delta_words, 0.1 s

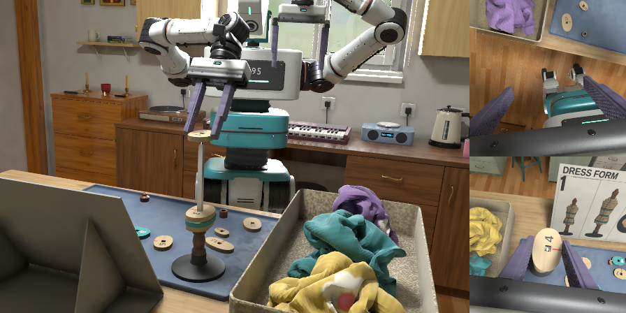R -61 186 914, -22 82 -53, -93 0 37, 51. L 188 59 1330, 0 100 0, -100 0 -2, 128. Base. Camera 514, 1 25 97, 100 -4 0

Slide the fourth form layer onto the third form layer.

R down 5 close 8 B500500500
